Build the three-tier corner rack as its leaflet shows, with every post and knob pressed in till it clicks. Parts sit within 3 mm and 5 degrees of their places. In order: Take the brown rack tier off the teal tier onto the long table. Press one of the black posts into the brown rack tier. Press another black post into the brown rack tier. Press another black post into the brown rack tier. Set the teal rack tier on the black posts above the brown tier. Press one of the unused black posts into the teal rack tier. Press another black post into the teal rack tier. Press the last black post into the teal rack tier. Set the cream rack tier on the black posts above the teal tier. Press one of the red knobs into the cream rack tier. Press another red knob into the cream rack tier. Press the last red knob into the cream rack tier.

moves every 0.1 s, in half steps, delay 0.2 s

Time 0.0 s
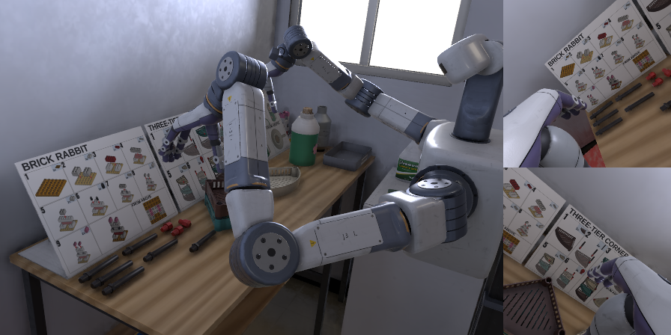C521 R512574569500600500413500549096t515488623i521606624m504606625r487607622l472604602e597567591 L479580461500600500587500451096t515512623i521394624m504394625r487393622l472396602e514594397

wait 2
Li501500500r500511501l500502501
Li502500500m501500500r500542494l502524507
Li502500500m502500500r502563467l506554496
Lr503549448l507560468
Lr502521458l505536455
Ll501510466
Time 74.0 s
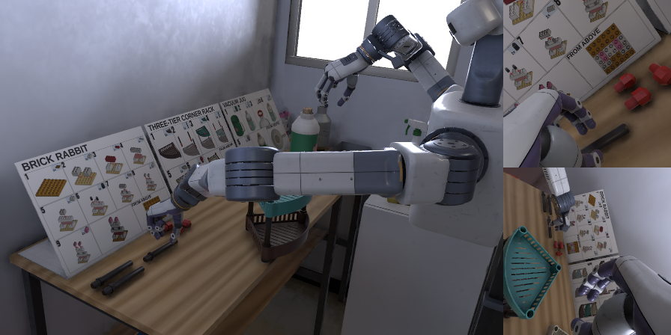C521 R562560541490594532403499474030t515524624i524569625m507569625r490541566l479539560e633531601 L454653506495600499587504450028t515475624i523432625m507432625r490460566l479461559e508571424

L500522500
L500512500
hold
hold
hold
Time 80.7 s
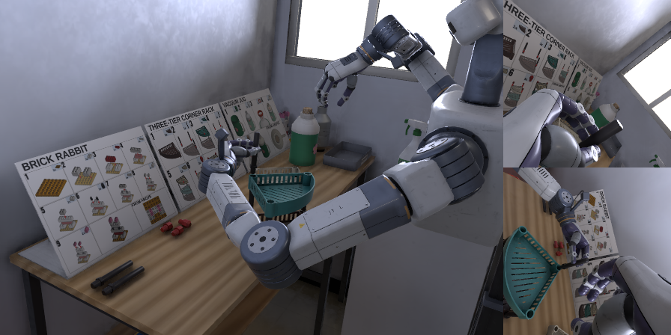C521 R562560541490594532403499474030t515524624i524569625m507569625r490541566l479539560e633530601 L510598542580501560560503420010t514468625i524442625m506443625r490457556l478458551e520608419

hold
hold
hold
L497510501498500499500
L497520501499500497500
L499524502499500497500
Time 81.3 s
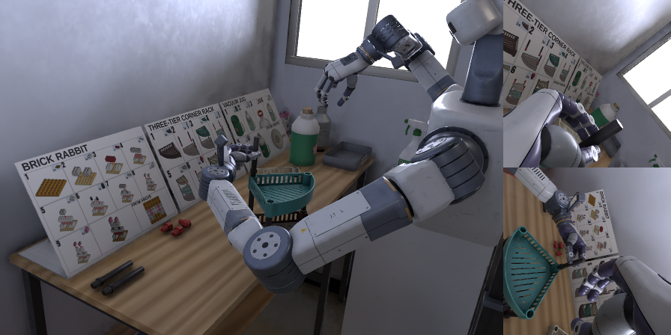C521 R562560541490594532403499474030t515524624i524569625m507569625r490541566l479539560e633530601 L510601541580500560560503420010t514468625i524442625m506443625r490457556l478458551e521610419

L500520500
L500514500
L500510500
L500500500
L500492500
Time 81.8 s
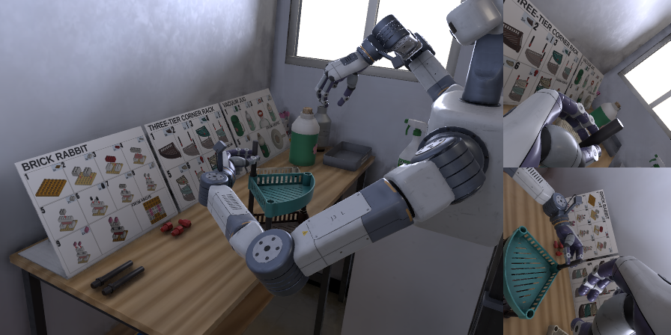C521 R562560541490594532403499474030t515524624i524569625m507569625r490541566l479539560e633530601 L510604541580499560560502420010t515467625i524442625m507443625r490457556l478458551e522612420

L500492500
hold
L500496500
hold
Lt502480493i498508496m499510495
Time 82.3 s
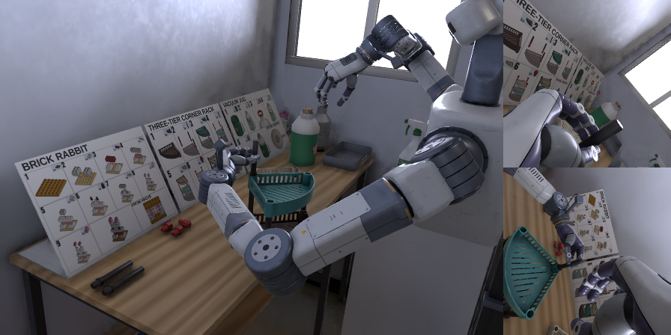C521 R562560541490594532403499474030t515524624i524569625m507569625r490541566l479539560e633530601 L510603541580500560560502420010t514468625i524442625m507443625r490457556l478458551e522611420

L499502502t501493498i499503499m500503499
L499504502t500501500i500499500m500499500
L497506498t500503500i501497500m500497500
L491504492t500504500i501495500m500495500
L475502479t501507499i500491500m500490500r500502504l500501504
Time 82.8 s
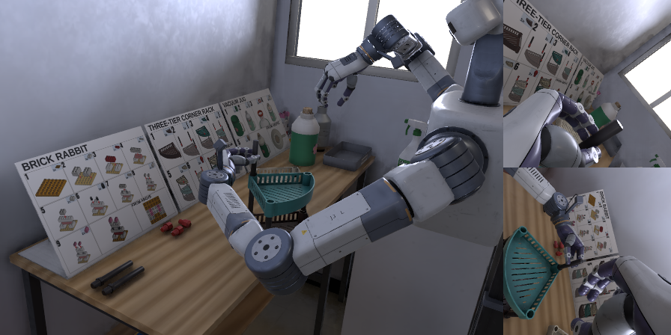C521 R562560541490594532403499474030t515524624i524569625m507569625r490541566l479539560e633530601 L510604542580500560560502420013t514470625i524441625m507441625r490457556l478458551e522611420

L458502468497500501500t501504499m500493500r500501504l500501503e501502491
L448508459494498506500t501501500r500502507l501502505e496492483
L443514456488496511500i500499500l500500503
L442518453479494518500r500500503l500499503
L442526450473492523500r500500502l500500502
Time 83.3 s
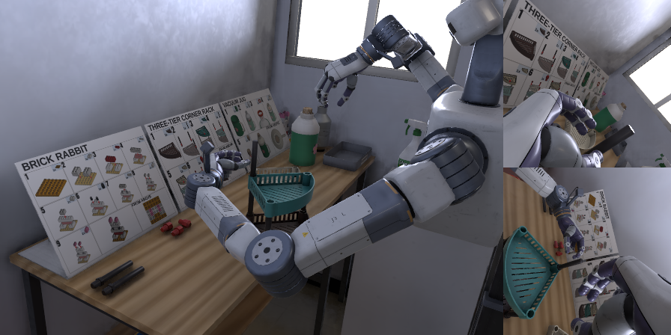C521 R562560541490594532403499474030t515524624i524569625m507569625r490541566l479539560e633531601 L500605534579503561561501420028t515475624i524432625m507432625r490459562l478460555e522611418

L443528451471492527500r500500502
L443528451471490527500
L443526451471490527500r500500502l501500501
L446528451471492527500r500500501
L446528451471492527500e488458478
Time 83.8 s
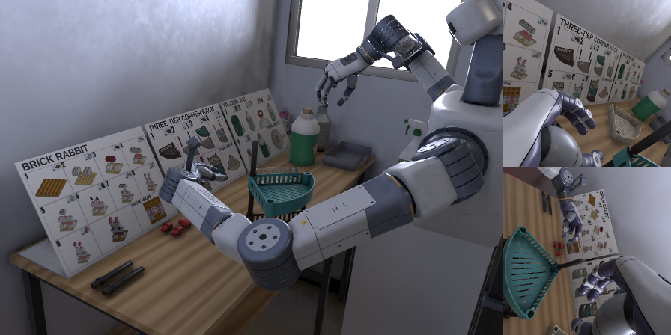C521 R562560541490594532403499474030t515524624i524569625m507569625r490541566l479539560e633530601 L485613522571534562567496426027t515474624i524432625m506432625r490460565l478460558e518601409

L447528454471492527500l500501501e489458481
L444528454471492527500
L446530455471492527500
L447528454471490527500
L447530454471490527500
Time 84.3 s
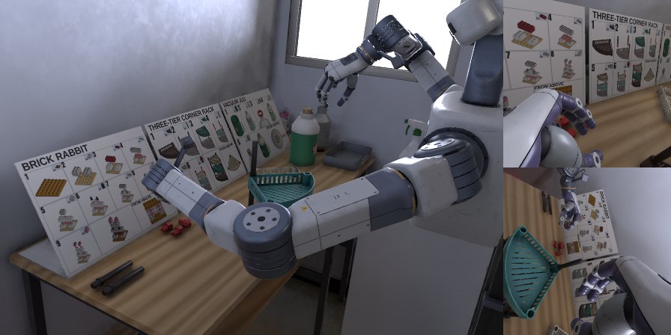C521 R562560541490594532403499474030t515524624i524569625m507569625r490541566l479539560e633531601 L470622509554565553573494432027t515474624i524432625m506432625r490460566l478461559e515591404

L447528454471492527500
L444528454471492527500
L446530455471490527500
L444532457471490527500e493478503
L446532455471492527500
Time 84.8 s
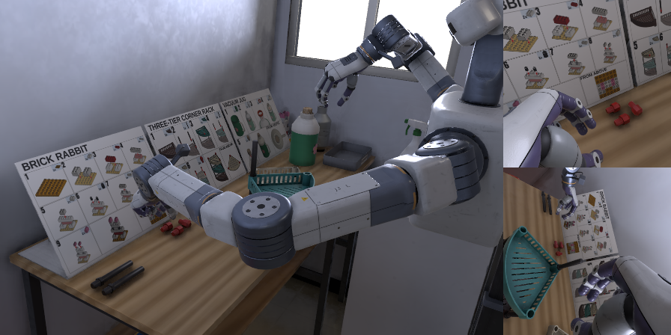C521 R562560541490594532403499474030t515524624i524569625m507569625r490541566l479539560e633530601 L454631496532587537580495440027t515474624i524432625m506432625r490460566l478461560e514585402

L446530455471492527500
L447532456471490527500
L447534456471490527500
L449534458472492525500
L455536464474492521500
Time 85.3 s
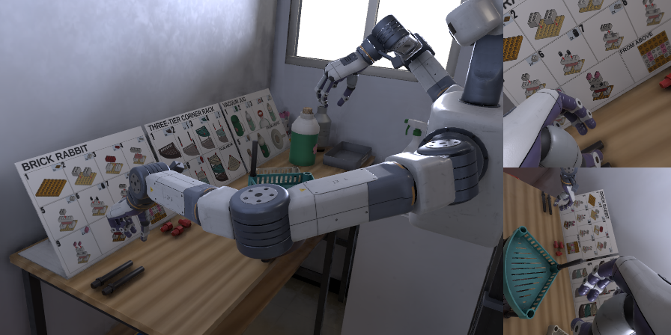C521 R562560541490594532403499474030t515524624i524569625m507569625r490541566l479539560e633531601 L439640483508599513585500448027t515474624i524432625m506432625r490460566l478461560e513582404

L472540477484494514500
L488544490493498507500
L497528498
L500512500
hold
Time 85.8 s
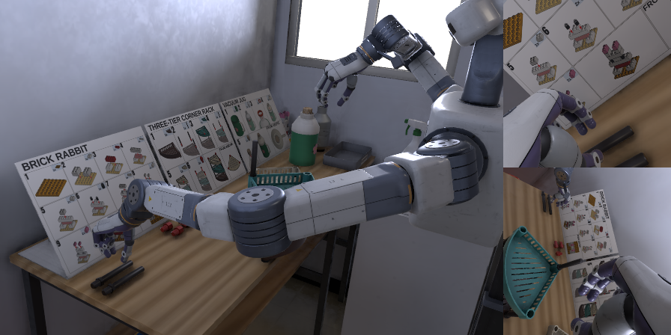C521 R562560541490594532403499474030t515524624i524569625m507569625r490541566l479539560e633531601 L431650476495600499587504451027t515474624i524432625m506432625r490460566l478461560e512584407

hold
L499516502
L497532501
L498540499501498498500
L498538499e501512513
L499530502500500500500e499504513
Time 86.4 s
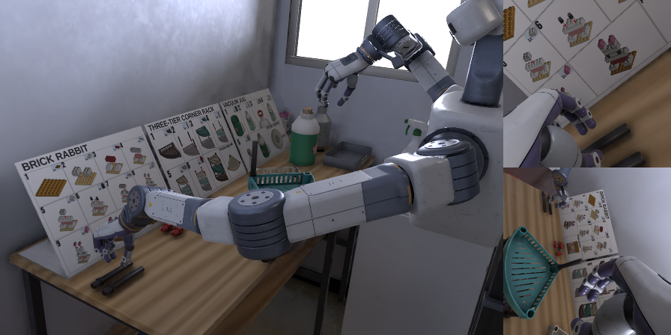C521 R562560541490594532403499474030t515524624i524569625m507569625r490541566l479539560e633531601 L430653476494600499587504451027t515474624i524432625m506432625r490460566l478461560e512586409

L500522500e499506509
hold
hold
hold
L500504500t500495500i500504500m500505500
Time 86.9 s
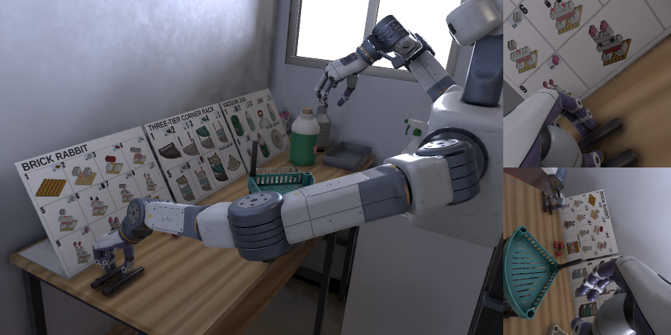C521 R562560541490594532403499474030t515524624i524569625m507569625r490541566l479539560e633531601 L430660476495600499588504452027t515474624i524432625m506432625r490460566l478461560e512588411

hold
Lt500495500i500504500m500505500
Lt500495500i500504500m500505500
Lt500494499i500504500m500505500
Lt500494499i500504500m500505500
Lt500499500i500504501m499500500
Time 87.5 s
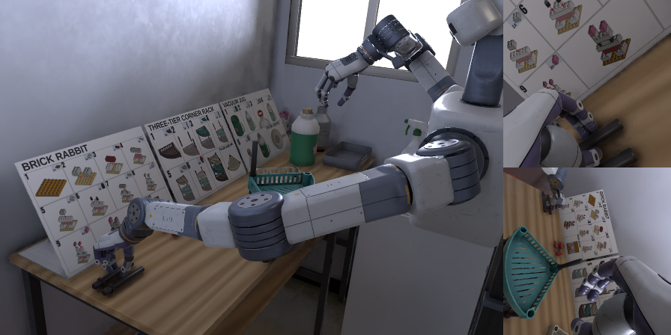C521 R562560541490594532403499474030t515524624i524569625m507569625r490541566l479539560e633531601 L430660476495600499588504452018t515471625i524437625m506439625r490460566l478461560e512588411

Li500504501
Lt501497499i499501499m500503499
Lt501490497i499503498m500506498r500500498l501500499
Lt502484495i499506497m500508497r500500497l501500497
Lt502483495i499507498m500508497r500500497
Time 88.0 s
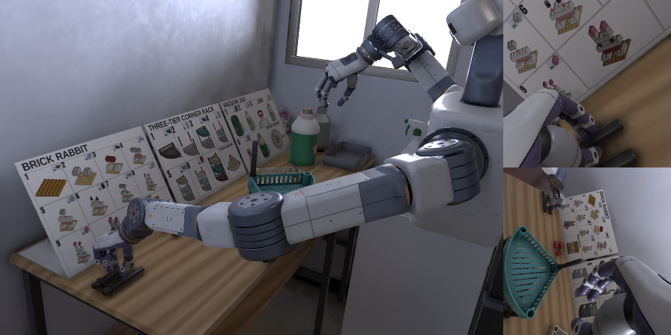C521 R562560541490594532403499474030t515524624i524569625m507569625r490541566l479539560e633531601 L430660476495600499588504452013t515469625i524441626m506440626r490460566l478461560e512588411

Lr500500497l501500497
Lr500500497
L500496500i499507497m499508496r500500497l501499498
L500488500r500500497l500500498
L498470499
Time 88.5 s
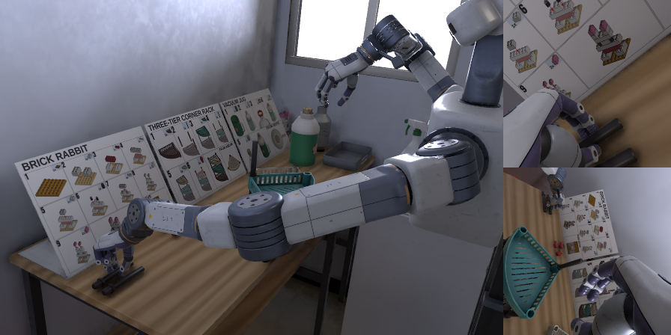C521 R562560541490594532403499474030t515524624i524569625m507569625r490541566l479539560e633531601 L430660476495600499588504452011t515467624i524441625m507441626r490460562l479461556e512588411

L498456499r500499497l500500498
L500450500
L502458501
L500474500r500499499l500499499
hold
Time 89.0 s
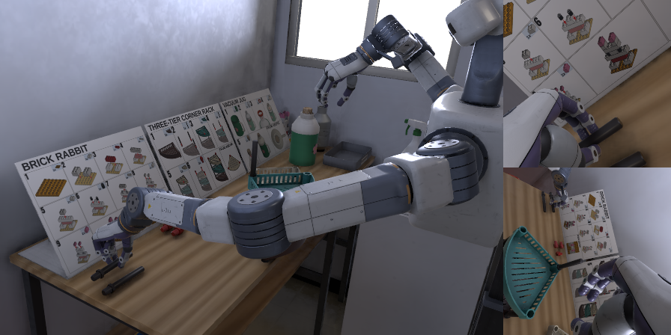C521 R562560541490594532403499474030t515524624i524569625m507569625r490541566l479539560e633531601 L430652476495600499588504452011t515467624i524441625m506442625r490459558l479461552e512585409

hold
Lr499499499l500499499
L502498501501500498500t502481494i498508498m499510496
L514490504506502494500t502476491i498511496m499512494
L529480507513502491500m499513494r500499500
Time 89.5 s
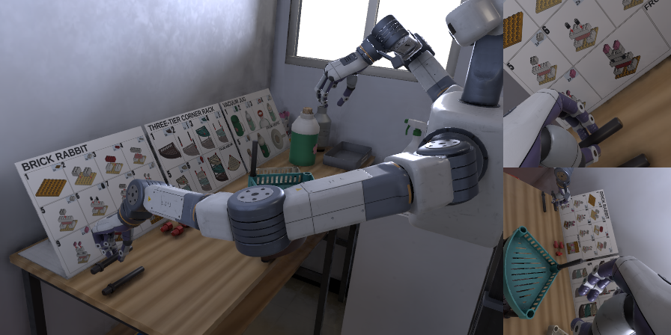C521 R562560541490594532403499474030t515524624i524569625m507569625r490541566l479539560e633531601 L430649476495600499588504452011t515467624i524441625m506442625r490458556l478459551e512584408

L547468509519502486500t502475490i498513495m499514493
L563460510526504481500
L572454513530506479500
L573452516531506477500
L574450519531506477500e520490451
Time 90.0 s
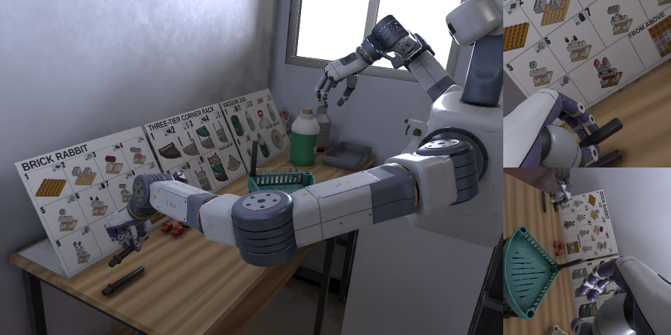C521 R562560541490594532403499474030t515524624i524569625m507569625r490541566l479539560e633531601 L440643478505599512587502451010t515467624i525442625m505442625r490457556l478459551e514582400

L575454517532506476500e520492454
L573454516532506476500e520494458
L573454516532506476500
L574452519532506476500
L574452519532506476500
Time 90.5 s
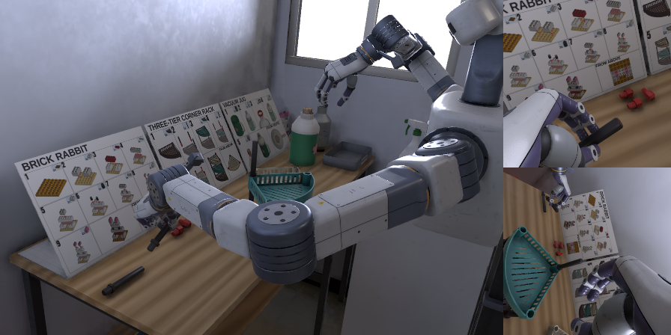C521 R562560541490594532403499474030t515524624i524569625m507569625r490541566l479539560e633530601 L462629484527587540584499446010t515467624i525442625m505442625r490457556l478459551e519581387

L574454519531506477500
L574456519531504477500
L574456519532506476500
L572456518531506477500
L572456521531506477500
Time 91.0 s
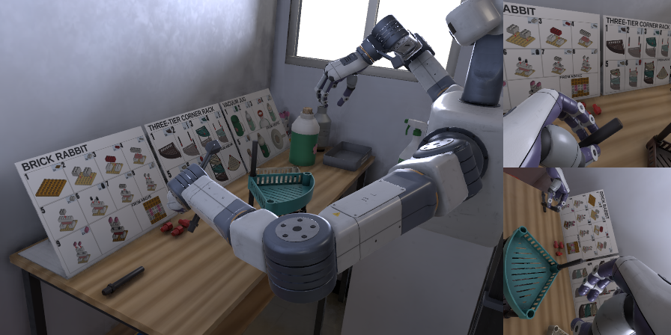C521 R562560541490594532403499474030t515524624i524569625m507569625r490541566l479539560e633531601 L482616490545565561581498442010t515467624i525442625m505442625r490457556l478459551e525581378

L574456519531506477500
L575458520532506476500
L574458519531506477500
L574456519531506477500
L574456519531506477500
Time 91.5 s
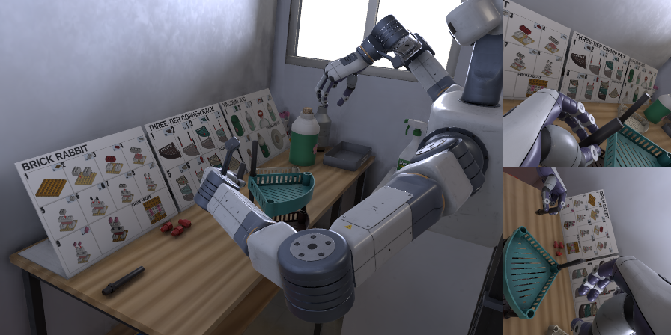C521 R562560541490594532403499474030t515524624i524569625m507569625r490541566l479539560e633530601 L502603495559535573578499437010t515467624i525442625m505442625r490457556l478459551e530584372

L566464519527504480500e522550500
L556474517522504484500e523558505
L537494509515502488500e521550504
L520514506509502494500e517544506
L508526503e516540508
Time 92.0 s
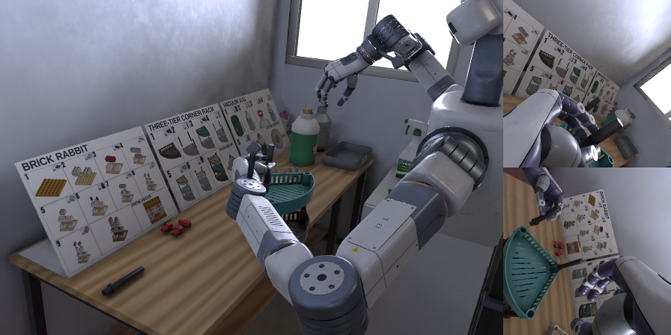C521 R562560541490594532403499474030t515524624i524569625m507569625r490541566l479539560e633530601 L518593500565508575576501435010t515467624i525442625m505442625r490457556l478459551e536594371

L503526502e516536508
L500518500
hold
hold
hold
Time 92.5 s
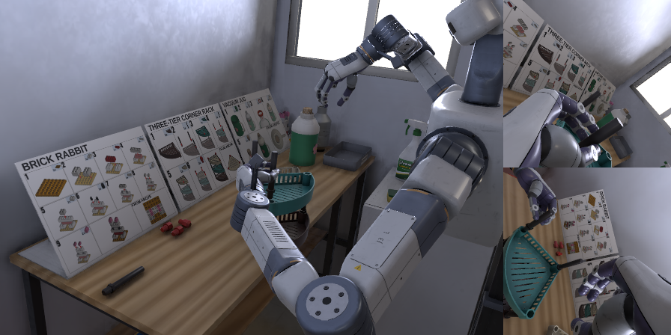C521 R562560541490594532403499474030t515524624i524569625m507569625r490541566l479539560e633530601 L521598500566504575575502434010t515467624i525442625m505442625r490457556l478459551e540603373

L502506497501500498500
L502514494502500497500
L500518496502500497500e517528504
L501516498e516528505
hold
L500504500
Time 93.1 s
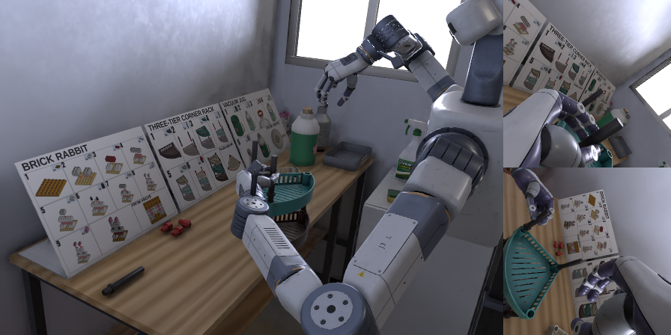C521 R562560541490594532403499474030t515524624i524569625m507569625r490541566l479539560e633530601 L521601499566502575575501434010t515467624i525442625m505442625r490457556l478459551e542606373

hold
hold
L500508500
L499516502
L499520502501500498500
L500520500
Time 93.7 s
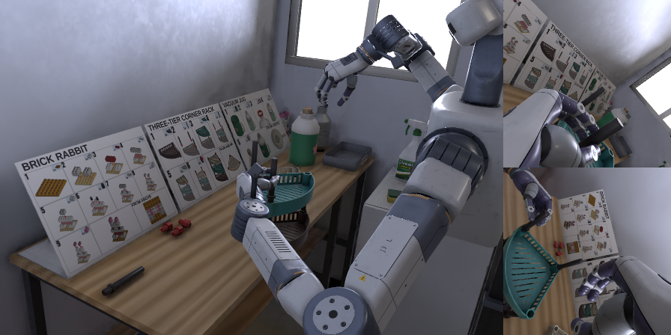C521 R562560541490594532403499474030t515524624i524569625m507569625r490541566l479539560e633531601 L521602499566502575575501434010t514467624i525442625m505442625r490457556l478459551e543609373

Lt503475490i496513495
hold
L498498499
L497490501
L500488500498500499500
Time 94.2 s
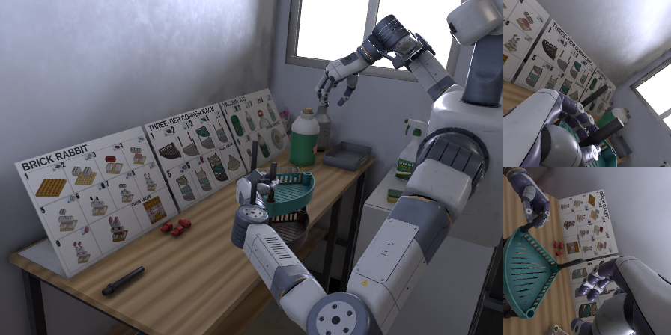C521 R562560541490594532403499474030t515524624i524569625m507569625r490541566l479539560e633530601 L521605500566500575575501434010t515466624i523441625m505442625r490457556l478459551e545611374

L501492498
hold
hold
hold
hold
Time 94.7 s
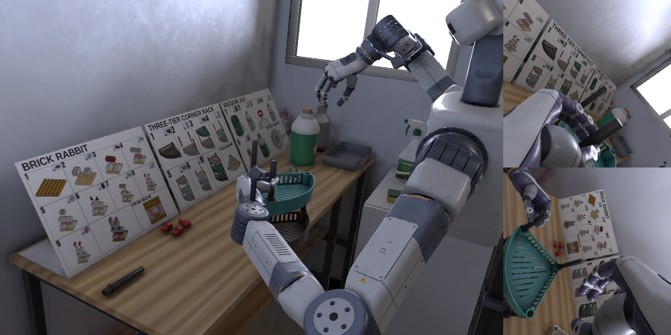C521 R562560541490594532403499474030t515524624i524569625m507569625r490541566l479539560e633531601 L521603500566501575575501434010t514466624i522441625m505442625r490457556l478459551e544610374

L498502499t502481493i499510496m501511495
L498504499t500494498i500503499m501504498
L498506496t500501500i500499500m499499500
L494504491t500503500i500497500m499497500
L482502479t500504500i499495500m499495500
L470502466499500502500t501507500i500492500m500492500r500502503l500500503
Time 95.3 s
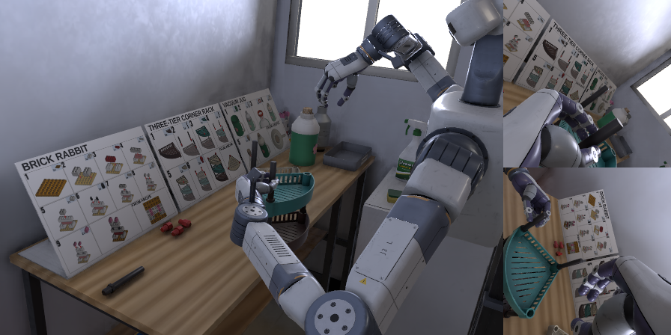C521 R562560541490594532403499474030t515524624i524569625m507569625r490541566l479539560e633531601 L521604499566501575575501434014t514469624i522440625m505440626r490457556l478459551e544610374

L457506460494500506500t501505500i501494500m501493500r500501503l500501503
L448512462487498509500t501502500r500502506l501502506
L440518471479496515500i501499500m501499500r500500504l500501504e476456489
L438524479473496520500r500500504l500500503e468450494
L436528480469496523500r500500502l500500502
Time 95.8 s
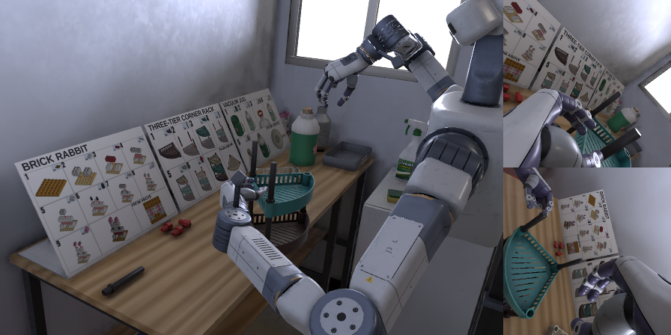C521 R562560541490594532403499474030t515524624i524569625m507569625r490541566l479539560e633531601 L510606491565508576576500435028t515475624i523432625m505432626r490459561l478460556e545607371

L438530482469496523500r500500502
L440528483469494523500l501500501
L439528484469494523500r500501501l501500501
L439528484469496523500r500501501
L439528484469496523500
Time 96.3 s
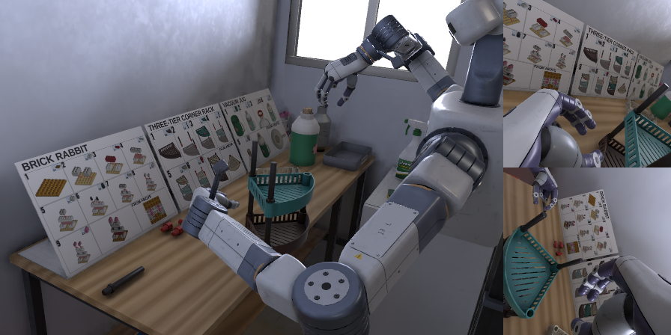C521 R562560541490594532403499474030t515524624i524569625m507569625r490541566l479539560e633530601 L494615486557541571579498438027t515475624i523432625m506432626r490459565l478460559e537597371

L440528485469494523500r500500501
L442530486469494523500
L442528486469496525500
L443528485469496525500
L442528484469494523500
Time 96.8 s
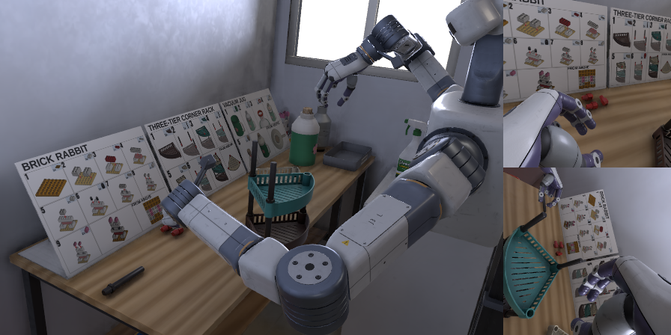C521 R562560541490594532403499474030t515524624i524569625m507569625r490541566l479539560e633530601 L477624481543570557582497442027t515475624i523432625m506432626r490460566l479461559e531593376

L440530485469494523500
L440532485469496523500
L442532486469496523500
L442532486468494524500
L443532489468494524500
